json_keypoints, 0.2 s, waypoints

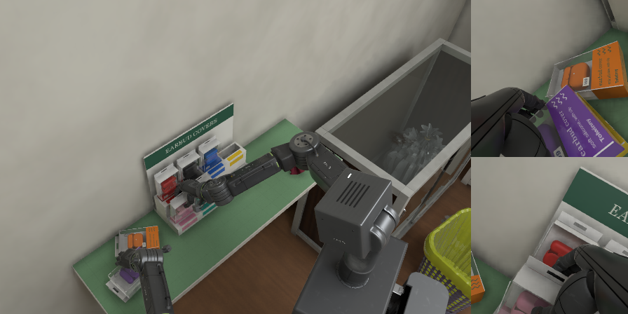R 629 -171 998, 30 17 -94, 92 -30 24, 27, tips 12 18 105, 18 57 105, 4 58 105, -10 58 102, -23 59 92. L 654 70 905, 1 3 -100, -99 16 0, 81, tips 12 15 102, 17 -92 103, 3 -89 105, -10 -87 102, -24 -87 86. Base. Camera 93 479 2207, 30 -57 -76, -87 -49 3
{"right": {"points": [593.4, -191.5, 1110.5, 607.5, -163.6, 992.2, 651.0, -177.8, 1003.4], "thumb": [11.8, 17.6, 104.7], "index": [17.6, 57.0, 105.4], "middle": [3.8, 57.7, 105.3], "ring": [-9.9, 57.7, 102.3], "little": [-23.0, 58.9, 91.8]}, "left": {"points": [653.0, 66.8, 1025.0, 604.4, 78.3, 904.8, 703.8, 62.6, 905.2], "thumb": [12.1, 14.6, 101.6], "index": [17.5, -91.5, 103.3], "middle": [3.4, -88.6, 105.1], "ring": [-10.2, -87.1, 102.2], "little": [-23.6, -86.7, 86.3]}, "base": [0.0, 0.0, 0.000]}

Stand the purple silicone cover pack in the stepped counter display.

{"right": {"points": [606.3, -201.2, 1098.1, 622.7, -172.2, 981.7, 652.7, -182.1, 987.9], "thumb": [12.6, 28.6, 102.6], "index": [17.6, 52.0, 104.4], "middle": [3.9, 55.6, 104.7], "ring": [-10.5, 55.1, 101.2], "little": [-23.0, 58.4, 91.8]}, "left": {"points": [653.2, 66.9, 1024.0, 605.5, 78.3, 903.9, 702.8, 63.0, 904.2], "thumb": [13.4, 12.6, 102.3], "index": [18.3, -90.5, 103.5], "middle": [3.4, -83.6, 105.1], "ring": [-10.2, -82.1, 102.2], "little": [-23.6, -85.7, 87.3]}}
